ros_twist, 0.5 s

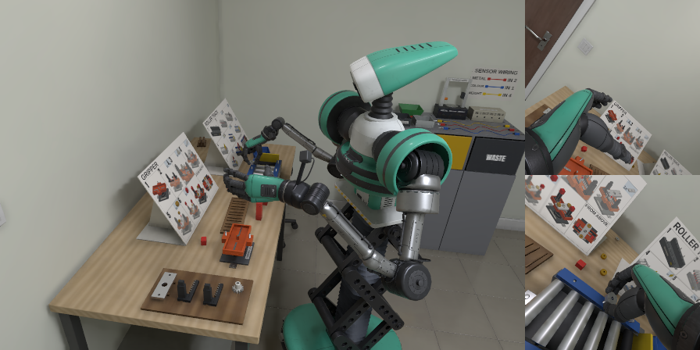R 283 -539 943, 5 -1 -100, 94 -35 5, 17, tips 15 29 124, 23 59 125, 6 63 125, -10 43 56, -22 42 51. L 460 78 1226, 9 -99 -10, -100 -9 -2, 96, tips 15 12 123, 21 -106 124, 4 -106 125, -13 -107 122, -28 -104 102. Base. Camera 683 946 1686, -26 -85 -47, -96 28 3

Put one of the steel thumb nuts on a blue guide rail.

right_twist: {linear: {x: 0.000, y: 0.001, z: -0.019}, angular: {x: -0.02, y: 0.02, z: 0.00}}
right_gripper: {position: 0.001}
right_thumb: {thumb_x: 0.000, thumb_y: 0.002, thumb_z: -0.002}
right_index: {index_x: 0.000, index_y: 0.000, index_z: 0.000}
right_middle: {middle_x: 0.000, middle_y: 0.000, middle_z: 0.000}
right_ring: {ring_x: 0.000, ring_y: 0.000, ring_z: 0.000}
right_little: {little_x: 0.000, little_y: 0.000, little_z: 0.000}
left_twist: {linear: {x: 0.000, y: 0.000, z: 0.000}, angular: {x: 0.00, y: 0.00, z: 0.00}}
left_gripper: {position: 0.096}
left_thumb: {thumb_x: 0.000, thumb_y: 0.000, thumb_z: 0.000}
left_index: {index_x: 0.000, index_y: 0.000, index_z: 0.000}
left_middle: {middle_x: 0.000, middle_y: 0.000, middle_z: 0.000}
left_ring: {ring_x: 0.000, ring_y: 0.000, ring_z: 0.000}
left_little: {little_x: 0.000, little_y: 0.000, little_z: 0.000}
cmd_vel: {linear: {x: 0.000, y: 0.000}, angular: {z: 0.000}}
